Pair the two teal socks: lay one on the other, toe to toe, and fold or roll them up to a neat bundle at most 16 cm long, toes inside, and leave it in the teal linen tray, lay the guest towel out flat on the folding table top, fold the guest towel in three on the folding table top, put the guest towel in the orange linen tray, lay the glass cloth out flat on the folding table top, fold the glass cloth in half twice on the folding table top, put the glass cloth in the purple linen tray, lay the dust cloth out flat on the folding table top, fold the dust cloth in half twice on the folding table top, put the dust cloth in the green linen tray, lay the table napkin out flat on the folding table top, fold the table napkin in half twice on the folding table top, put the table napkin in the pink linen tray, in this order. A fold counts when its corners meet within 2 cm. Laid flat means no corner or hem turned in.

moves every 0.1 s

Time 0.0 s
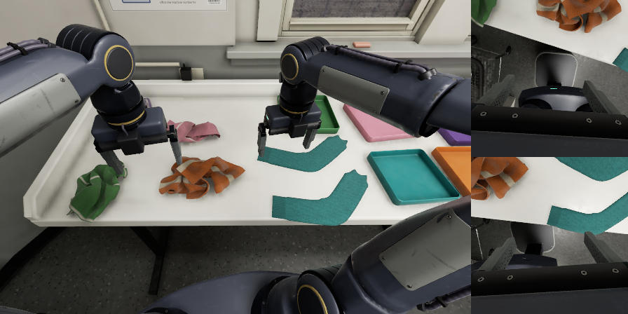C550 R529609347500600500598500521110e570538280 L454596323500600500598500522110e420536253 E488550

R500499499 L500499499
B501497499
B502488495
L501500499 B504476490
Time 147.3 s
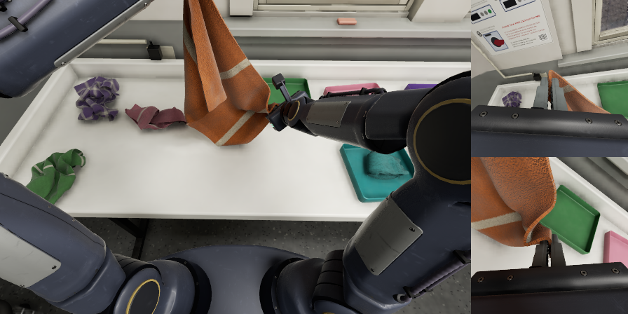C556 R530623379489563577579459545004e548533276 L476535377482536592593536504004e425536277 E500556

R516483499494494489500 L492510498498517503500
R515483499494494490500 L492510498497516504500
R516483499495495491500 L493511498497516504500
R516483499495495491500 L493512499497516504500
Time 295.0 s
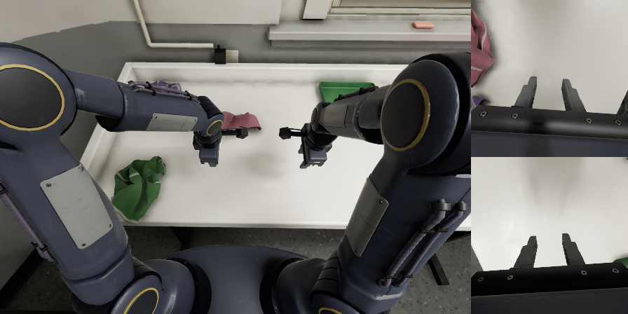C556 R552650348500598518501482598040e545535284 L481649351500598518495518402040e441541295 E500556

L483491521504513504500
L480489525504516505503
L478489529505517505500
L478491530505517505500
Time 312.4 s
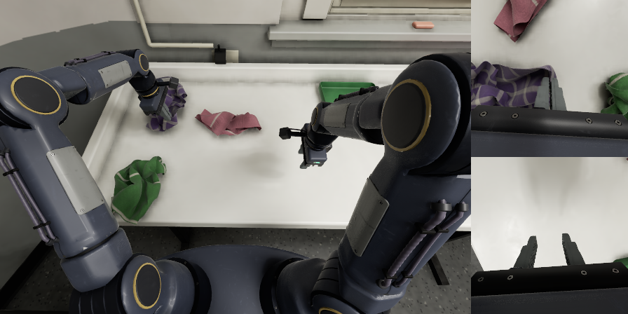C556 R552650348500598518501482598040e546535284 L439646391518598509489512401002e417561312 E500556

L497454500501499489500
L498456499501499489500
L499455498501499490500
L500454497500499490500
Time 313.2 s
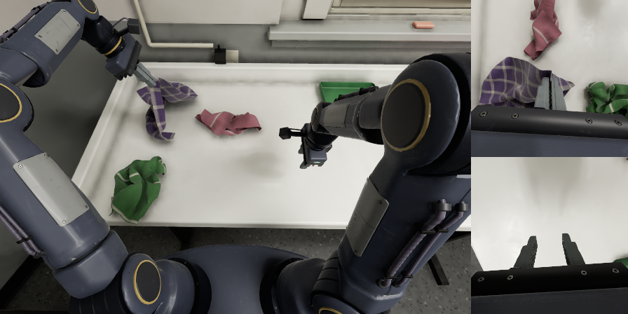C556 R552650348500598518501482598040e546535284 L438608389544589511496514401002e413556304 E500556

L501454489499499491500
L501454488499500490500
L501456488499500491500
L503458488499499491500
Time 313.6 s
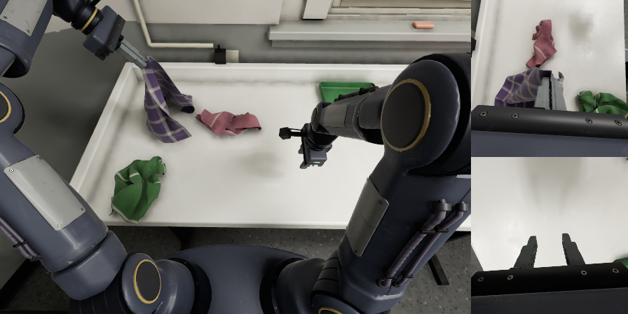C556 R552650348500598518501482598040e546535284 L438591386554583510498513401002e412555302 E500556

L506458486500499492500
L508458484500499492500
L511458482500499492500
L514458480500499492500
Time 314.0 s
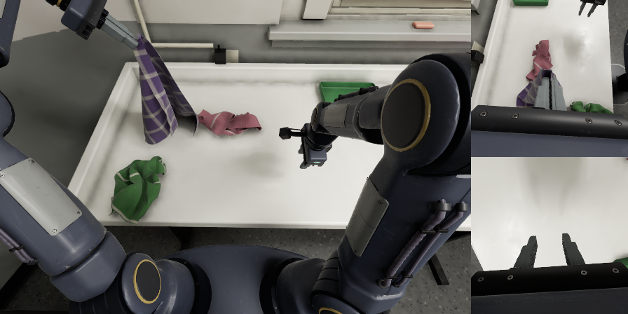C556 R552650348500598518501482598040e546535284 L441572379564576511502513401002e412552298 E500556

L516460478500499492500
L517461477500499492500
L518462476500499492500
L518463475501499492500
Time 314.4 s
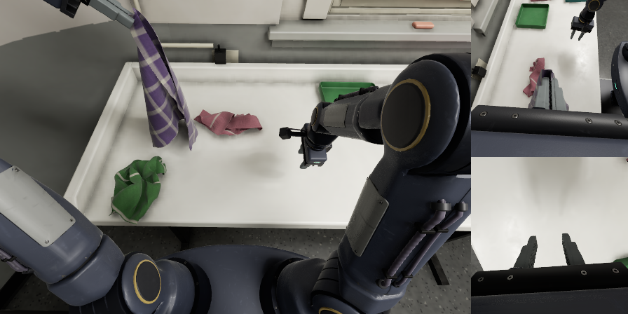C556 R552650348500598518501482598040e546535284 L446558372571569512504513401002e413547291 E500556

L518465474501499492500
L518467473501499492500
L519470472501500493500
L520470470501500493500
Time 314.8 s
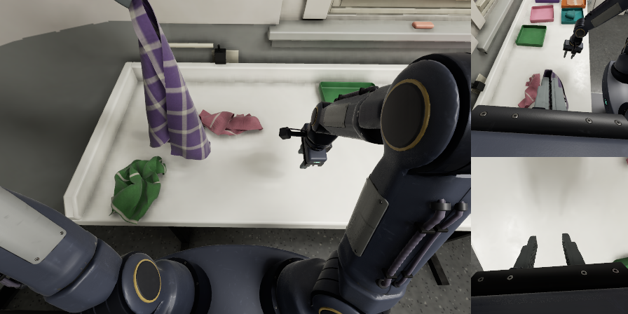C556 R552650348500598518501482598040e546535284 L454544361578561514507513401002e414543281 E500556

L521471469501500493500
L521474468502500493500
L518480473501500494500
L513486481501500495500
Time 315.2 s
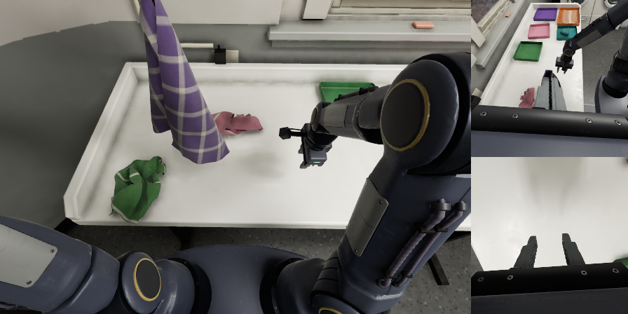C556 R552650348500598518501482598040e545535284 L463532348584552515509514401002e416538270 E500556

L507493491
L503497496
hold
hold
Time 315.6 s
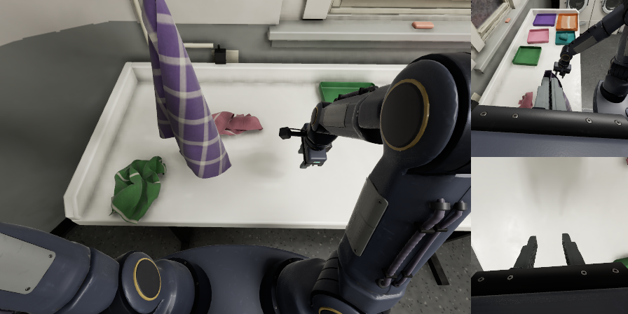C556 R552650348500598518501482598040e545535284 L465531346585550515509515401002e416538267 E500556

hold
hold
hold
hold
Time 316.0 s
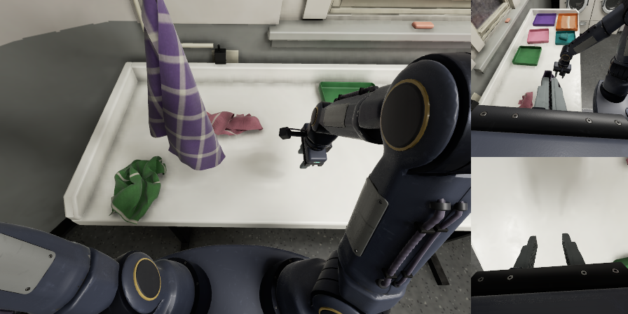C556 R552650348500598518501482598040e545535284 L465531346585550515509515401002e416538267 E500556

hold
hold
hold
hold
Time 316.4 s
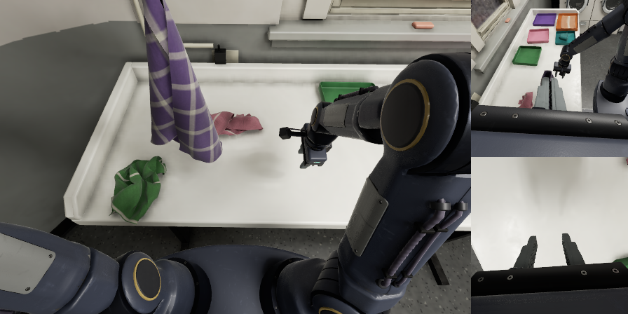C556 R552650348500598518501482598040e545535284 L465531346585550515509515401002e416538267 E500556

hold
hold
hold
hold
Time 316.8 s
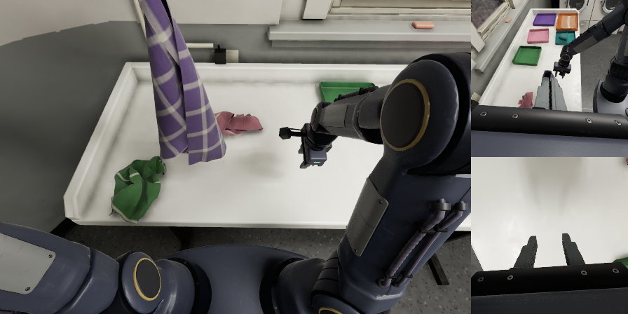C556 R552650348500598518501482598040e545535284 L465531346585550515509515401002e416538267 E500556

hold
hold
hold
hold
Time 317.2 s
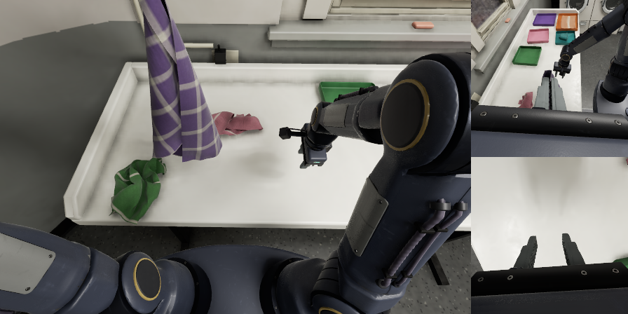C556 R552650348500598518501482598040e545535284 L465531346585550515509515401002e416538267 E500556

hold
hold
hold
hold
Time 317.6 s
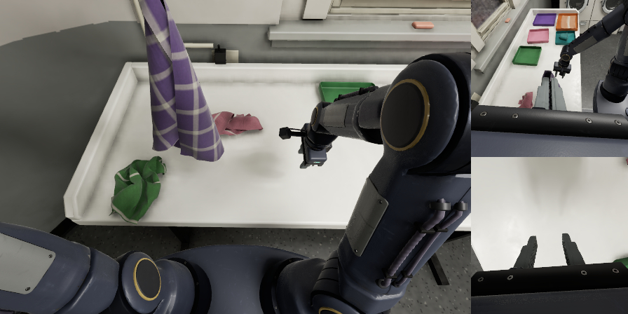C556 R552650348500598518501482598040e546535284 L465531346585550515509515401002e416538267 E500556

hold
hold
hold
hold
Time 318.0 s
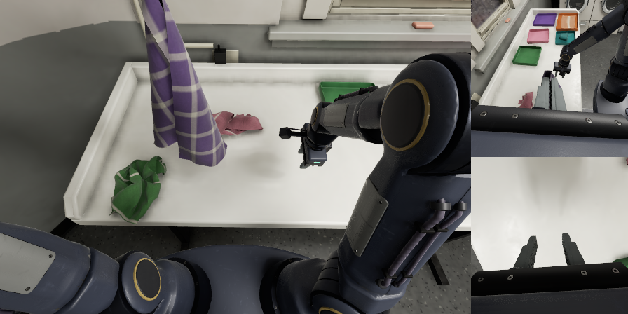C556 R552650348500598518501482598040e546535284 L465531346585550515509515401002e416538267 E500556

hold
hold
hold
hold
